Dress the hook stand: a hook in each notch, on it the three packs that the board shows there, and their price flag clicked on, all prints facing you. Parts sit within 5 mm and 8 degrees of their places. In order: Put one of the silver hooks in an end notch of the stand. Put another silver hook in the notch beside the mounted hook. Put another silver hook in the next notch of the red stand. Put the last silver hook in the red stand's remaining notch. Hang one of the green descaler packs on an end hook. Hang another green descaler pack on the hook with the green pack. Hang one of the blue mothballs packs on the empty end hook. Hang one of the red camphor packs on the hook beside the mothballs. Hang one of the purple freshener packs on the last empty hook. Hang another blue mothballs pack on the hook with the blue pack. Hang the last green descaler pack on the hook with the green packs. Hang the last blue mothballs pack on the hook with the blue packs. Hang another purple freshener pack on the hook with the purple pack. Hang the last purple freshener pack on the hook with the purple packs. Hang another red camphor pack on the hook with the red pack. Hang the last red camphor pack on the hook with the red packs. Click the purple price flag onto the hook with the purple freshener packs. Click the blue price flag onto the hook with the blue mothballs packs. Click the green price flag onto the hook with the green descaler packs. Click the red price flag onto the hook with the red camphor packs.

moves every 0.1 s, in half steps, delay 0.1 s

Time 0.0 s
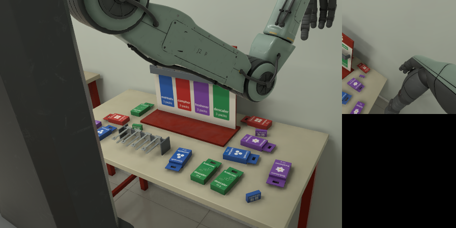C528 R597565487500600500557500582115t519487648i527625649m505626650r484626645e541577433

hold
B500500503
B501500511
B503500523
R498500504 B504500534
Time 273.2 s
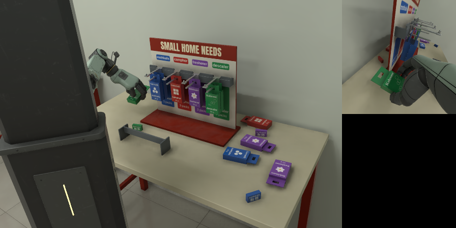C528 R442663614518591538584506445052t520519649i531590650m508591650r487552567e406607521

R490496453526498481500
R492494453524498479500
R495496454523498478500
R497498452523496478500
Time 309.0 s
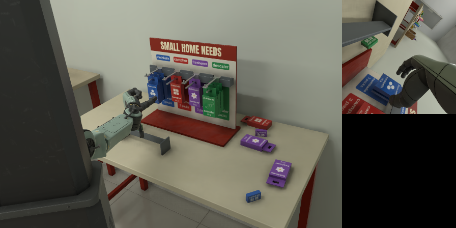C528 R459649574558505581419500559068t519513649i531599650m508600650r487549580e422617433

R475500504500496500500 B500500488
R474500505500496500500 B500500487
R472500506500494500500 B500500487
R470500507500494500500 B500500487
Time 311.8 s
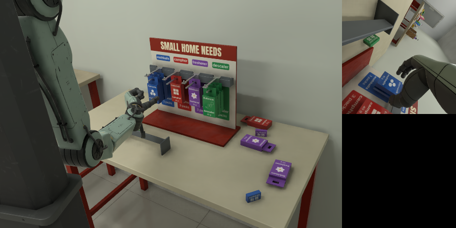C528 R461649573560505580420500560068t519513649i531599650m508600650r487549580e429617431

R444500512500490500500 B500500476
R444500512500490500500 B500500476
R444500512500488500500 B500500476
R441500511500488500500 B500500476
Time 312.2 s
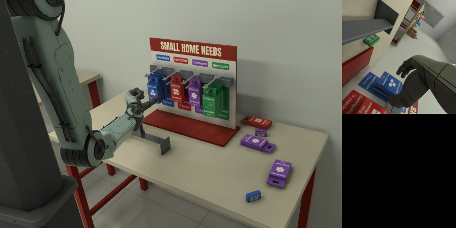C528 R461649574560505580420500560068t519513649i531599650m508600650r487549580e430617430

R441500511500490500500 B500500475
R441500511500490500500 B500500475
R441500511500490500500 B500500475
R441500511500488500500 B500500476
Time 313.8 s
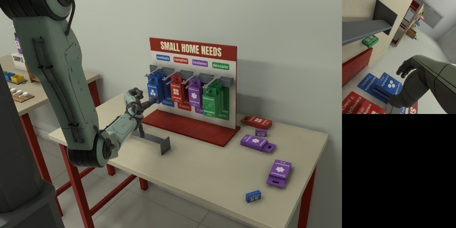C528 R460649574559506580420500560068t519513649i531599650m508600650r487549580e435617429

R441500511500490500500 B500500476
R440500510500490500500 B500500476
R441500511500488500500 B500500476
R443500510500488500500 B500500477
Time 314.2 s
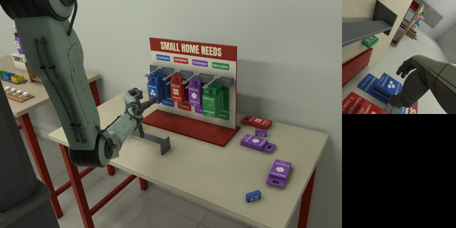C528 R460649574559506580419500559068t519513649i531599650m508600650r487549580e436616429

R443500510500490500500 B500500477
R441500511500490500500 B500500477
R444500512500490500500 B500500477
R446502511500490500500 B500500478
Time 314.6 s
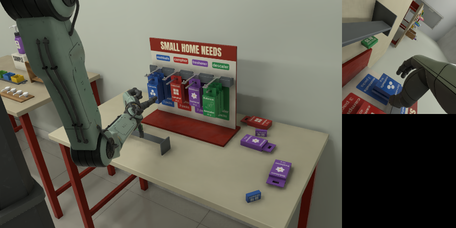C528 R459649574559505581419500559068t519513649i531599650m508600650r487549580e437616429

R444502509500490500500 B500500478
R446500511500490500500 B500500478
R447500509501490502500 B500500478
R447500509501490502500 B500500479
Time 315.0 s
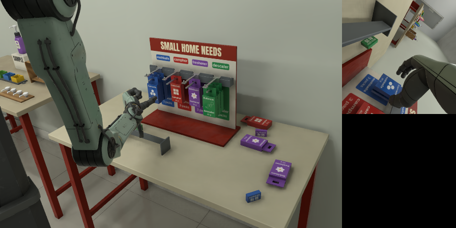C528 R459649574559505581419500559068t519513649i531599650m508600650r487549580e438616429

R447502509500490500500 B500500479
R447500509500490500500 B500500480
R449500508500490500500 B500500480
R452500509500490500500 B500500480
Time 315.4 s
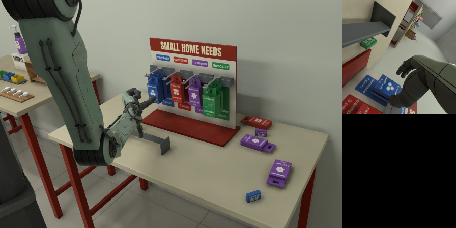C528 R458649574558505581419500558068t519513649i531599650m508600650r487549580e439616429

R452502509500492500500 B500500481
R452502509500492500500 B500500482
R452500509500492500500 B500500482
R454500509500492500500 B500500482
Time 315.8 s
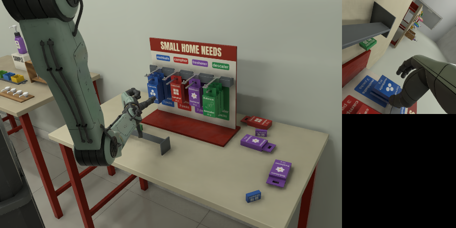C528 R457649574558505581419500558068t519513649i531599650m508600650r487549580e439616429

R456500508500492500500 B500500483
R456500508500492500500 B500500483
R459502508500492500500 B500500484
R460502507500492500500 B500500484
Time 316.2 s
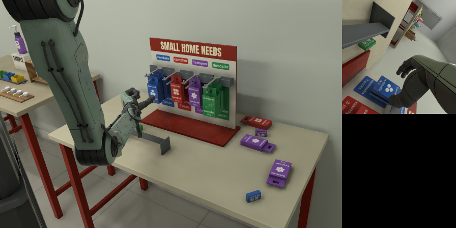C528 R456649575558505581418500558068t519513649i531599650m508600650r487549580e440616429

R460500507500492500500 B500500485
R460500507500492500500 B500500485
R464500505500494500500 B500500486
R464502505500494500500 B500500487
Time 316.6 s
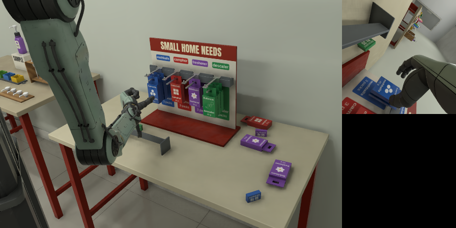C528 R456649575557505582418500557068t519513649i531599650m508600650r487549580e440616429

R465502506500494500500 B500500487
R468500507500494500500 B500500487
R469500506498494501500 B500500488
R469500506498494501500 B500500489
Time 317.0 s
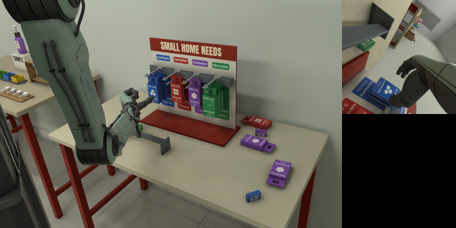C528 R455649575557505582418500557068t519513649i531599650m508600650r487549580e440615429

R469500506500494500500 B500500490
R472500503500494500500 B500500490
R475500504500496500500 B500500491
R476500505500496500500 B500500492
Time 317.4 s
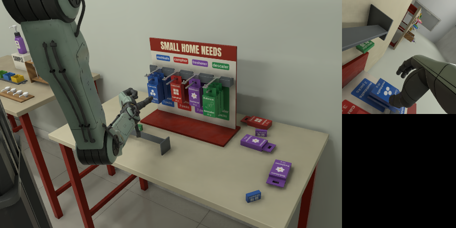C528 R454649575556506583417500556068t519513649i531599650m508600650r487549580e440615429

R476500505500496500500 B500500492
R480500503500496500500 B500500492
R481500502500496500500 B500500493
R482500503 B500500495
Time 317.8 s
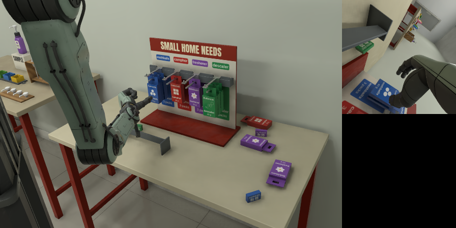C528 R453649575556506583417500556068t519513649i531599650m508600650r487549580e440615430

R482500503500498500500 B500500495
R484500502500496500500 B500500495
R488500501 B500500496
R490500503 B500500497
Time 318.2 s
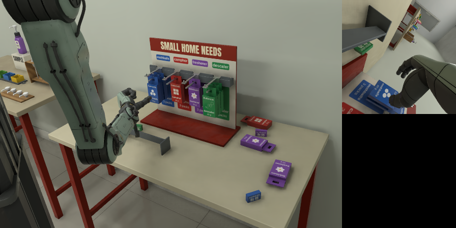C528 R452649575555506583417500555068t519513649i531599650m508600650r487549580e440615430

R491500502500498500500
R493502500 B500500498
R493502500
R506500498
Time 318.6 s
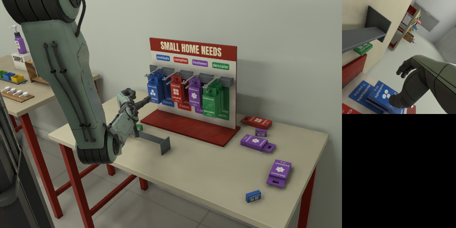C528 R452649576555506583417500555068t519513649i531599650m508600650r487549580e440615430

R532500493500506500500
R532500493 B501500500
hold
R500498497 B502500500
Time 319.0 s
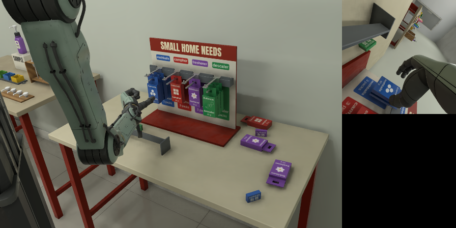C528 R457649575557506582418500557068t519513649i531599650m508600650r487549580e441615429

R495500496 B503500501
R493500498 B503500501
R494500499 B503500500
R493498498 B504500500
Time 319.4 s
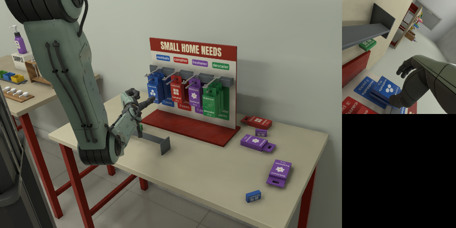C528 R456649575557506582418500557068t519513649i531599650m508600650r487549580e442615429

R492498496 B505500500
R490500497 B505500500
R489502496 B506500500
R488500494 B506500500
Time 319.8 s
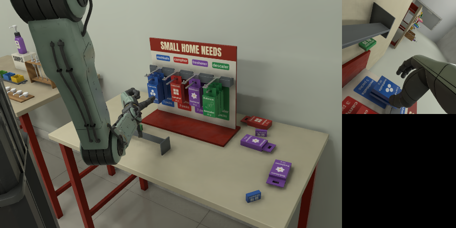C528 R457649575557506582418500557068t519513649i531599650m508600650r487549580e443615429

R488500494 B507500500
R486500495 B507500500
R486500495 B507500500
R486500495 B508500500
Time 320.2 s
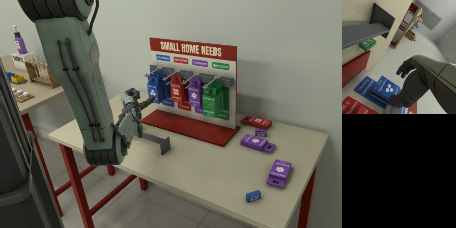C528 R457649575557506582418500557068t519513649i531599650m508600650r487549580e446616429

R484500495 B508500500
R484500495 B508500500
R485500494 B509500500
R482498493 B509500500
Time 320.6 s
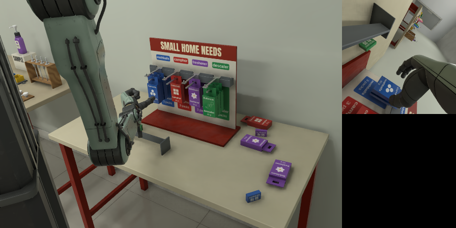C528 R457649575557506582418500557068t519513649i531599650m508600650r487549580e448616428

R482500493 B509500500
R482500493 B510500500
R480500493 B510500500
R480500493 B510500500
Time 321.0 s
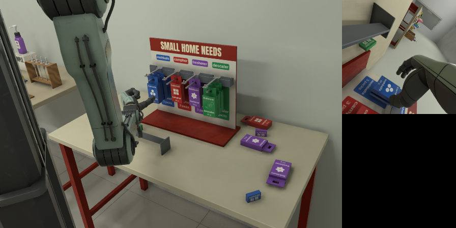C528 R457649575557506582418500557068t519513649i531599650m508600650r487549580e452616428

R481500492 B510500500
R480500493 B511500500
R480500493 B511500500
R481500494 B510500500
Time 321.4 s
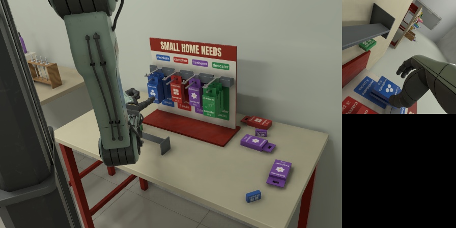C528 R457649574557506582418500557068t519513649i531599650m508600650r487549580e455616428

R480500493 B510500500
R480498493 B511500500
R480498493 B511500500
R480500493 B510500500
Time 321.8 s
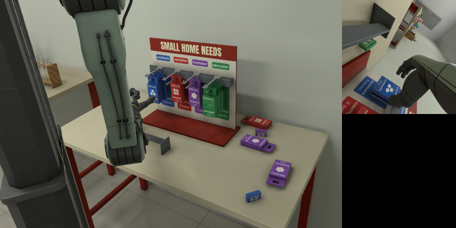C528 R457649575557506582418500557068t519513649i531599650m508600650r487549580e459617429

R481500492 B510500500
R480498493 B511500500
R480500493 B511500500
R482500493 B510500500
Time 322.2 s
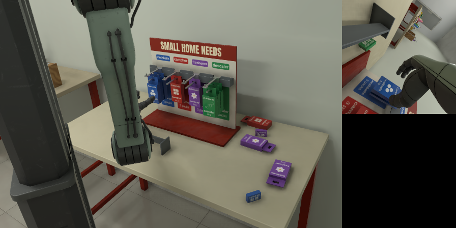C528 R457649575557506582418500557068t519513649i531599650m508600650r487549580e463617430

R482500493 B509500500
R482498493 B509500500
R481500492 B510500500
R482500493 B510500500
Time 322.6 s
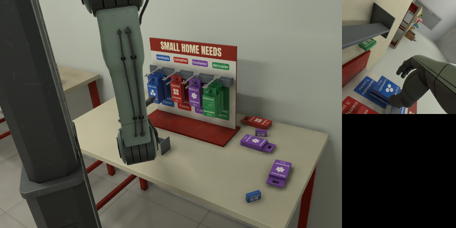C528 R457649574557506582418500557068t519513649i531599650m508600650r487549580e467617430

R484500495 B509500500
R484498495 B508500499
R484498495 B508500500
R485500494 B508500500
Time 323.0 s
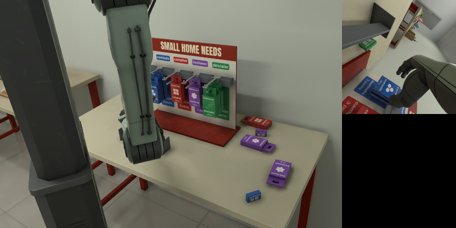C528 R457649575557506582418500557068t519513649i531599650m508600650r487549580e470617431

R486500495 B507500500
R488500497 B507500500
R488498497 B507500500
R488500494 B506500500
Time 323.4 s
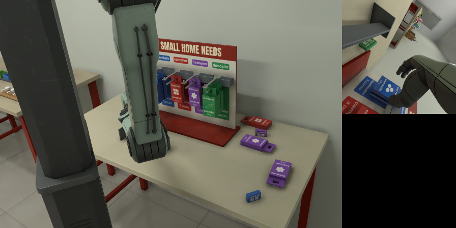C528 R457649575557506582418500557068t519513649i531599650m508600650r487549580e473617432

R489500496 B505500500
R489500496 B505500500
R492498496 B505500500
R493500498 B504500500
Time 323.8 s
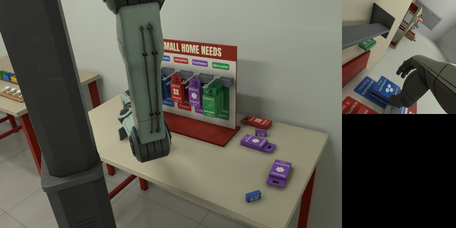C528 R457649574557506582418500557068t519513649i531599650m508600650r487549580e475617433

R493500498 B504500500
R493500498 B503500500
R496500498 B502500500
R496500498 B502500500
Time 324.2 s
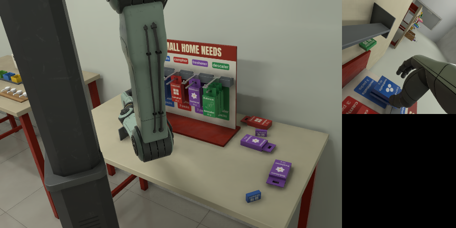C528 R457649574557506582418500557068t519513649i531599650m508600650r487549580e477617433

hold
hold
R500498500
hold
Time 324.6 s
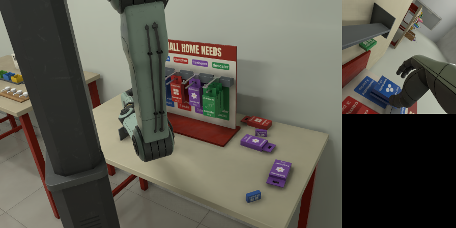C528 R457649574557506582418500557068t519513649i531599650m508600650r487549580e477617433

hold
R500500500
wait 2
R511502492498498501500t500499500i500502500m500502500
R527506482497496500500t500498500
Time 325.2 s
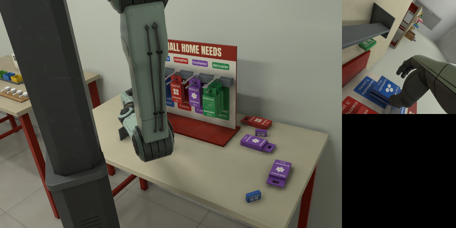C528 R457649574557506582418500557068t519513649i531599650m508600650r487549580e477617433

R541510474494496499500
R550510470493494500500
R553512468492494499500
R553514468492496499500
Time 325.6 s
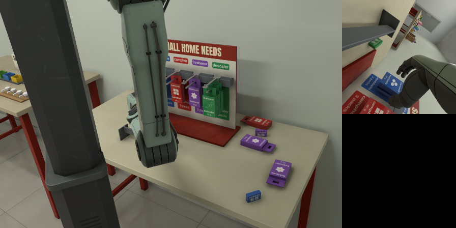C528 R465651569554509584416502554071t519511649i531601650m508601650r487549580e480617425

R548514471493498500500
R542512476493498500500
R538512477493498500500
R538512477493500500500
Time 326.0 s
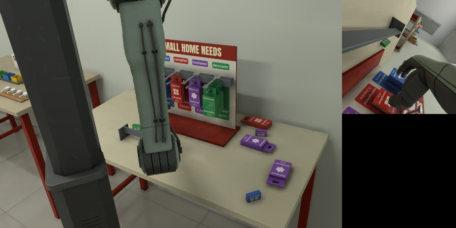C528 R476654562551515585414506551071t519511649i531601650m508601650r487549580e481617416

R548514471490500500500
R565514467487500500500
R576518461484502502500
R573518458484502502500
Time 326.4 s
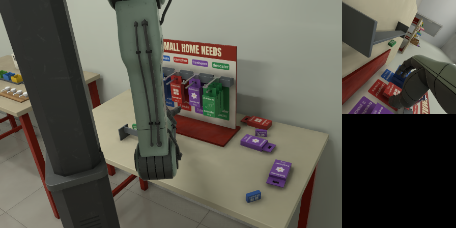C528 R486657556550521584414510549071t519511649i531601650m508601650r487549580e480617411

R571520455482504503500
R572520453481504502500
R574518455480506503500
R575516457481506504500
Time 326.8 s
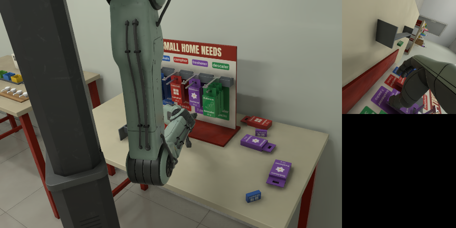C528 R502662546551533580414514549071t519511649i531601650m508601650r487549580e476616407

R575514457481508504500
R572512456479508506500
R572510453480508507500
R573508451480508507500
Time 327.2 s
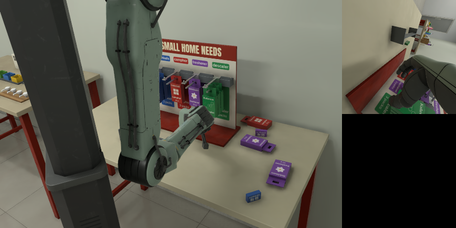C528 R518665535552546572415518549071t519511649i531601650m508601650r487549580e472616408

R572506449478508507500
R569502449478508507500
R566502448479510508500
R566504448477510510500
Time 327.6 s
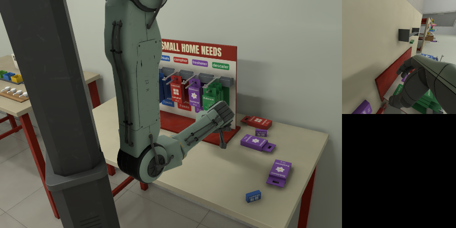C528 R534667523551560562416520550071t519511649i531601650m508601650r487549580e472617413

R566504448477508510500
R569504451476508511500
R570506450477508512500
R570506450475508514500
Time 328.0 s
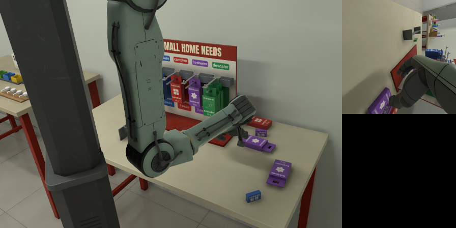C528 R548669510549573548417522552071t519511649i531601650m508601650r487549580e477617420

R569506449475506516500
R567504450474506519500
R567506453474506519500
R565506454474504522500
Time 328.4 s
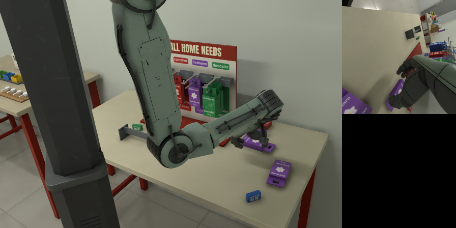C528 R562671497541586532417520551071t519511649i531601650m508601650r487549580e491617428

R559506456475504524500
R553504461476502525500
R546502468479502526500
R541500474480502527500
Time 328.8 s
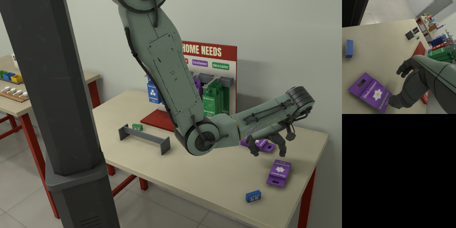C528 R574673486524596515415514550071t519511649i531601650m508601650r487549580e509613434

R533502480482500526500
R527506482485500524500
R518512487489500518500
R510520493494500509500
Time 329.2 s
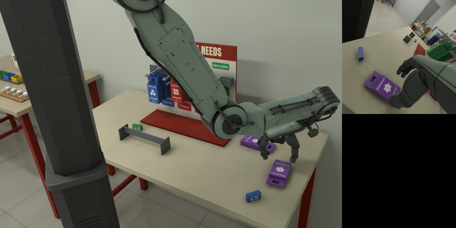C528 R581674480505600502413503550071t519511649i531601650m508601650r487549580e527605439

R503520498
hold
hold
R500500500
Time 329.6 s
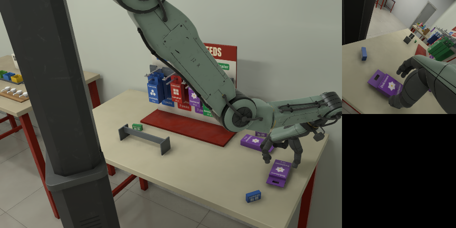C528 R582678479500600500413500550071t519511649i531601650m508601650r487549580e532602441

hold
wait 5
R500502500
R500506500498500501500
R499510498
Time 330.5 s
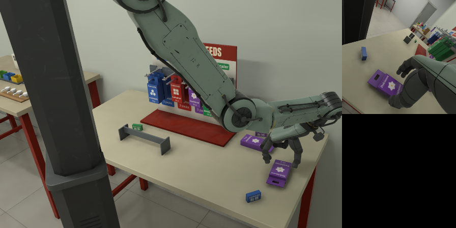C528 R582678479501600500413500550071t519511649i531601650m508601650r487549580e532602441

R497512500
R497510500
R500510500
R500512500
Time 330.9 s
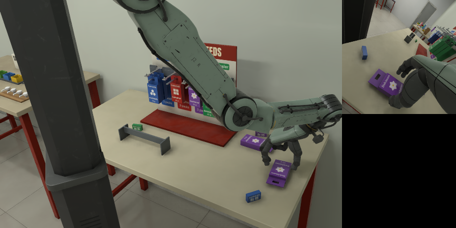C528 R582680479500600499413500550071t519511649i531601650m508601650r487549580e533601441

R499510498
R497510500
R497512500
R500510500
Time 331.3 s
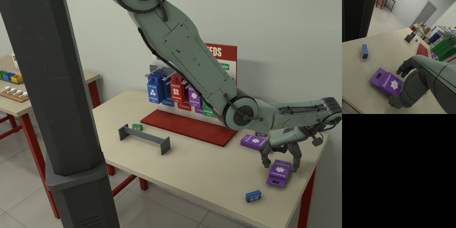C528 R582683479500600499413500550071t519511649i531601650m508601650r487549580e533601441

R500510500
R499510498
R497510500
R498510501
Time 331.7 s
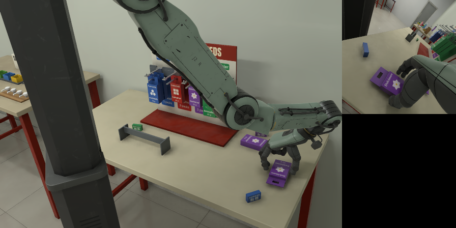C528 R581685479500600499413500550071t519511649i531601650m508601650r487549580e534601441

R498508501
hold
hold
Rt500502500i500498500m500499500
Rt500505500i500495500m500495500
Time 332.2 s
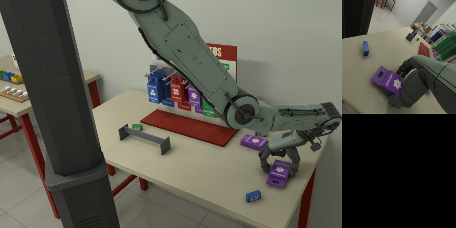C528 R581687479500600499413500550071t519511649i531601650m508601650r487549580e534600441

Rt500505500
Rt500505500i500495500m500495500
Rt500504500i500495500m500495500
Rt500504500i500495500m500495500
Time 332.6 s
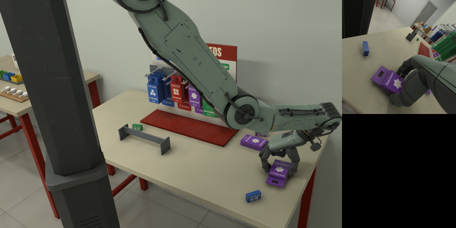C528 R581687479500600499413500550058t519517649i531594650m508595650r487549580e534600441

Rt500504500i500495500m500495500
Rt500499500i499500500m500499500
Rt500505500i499498500m500499500r500500499
Rt501512499i499495499m500496499r500500496
Rt501517498i500493499m500494499
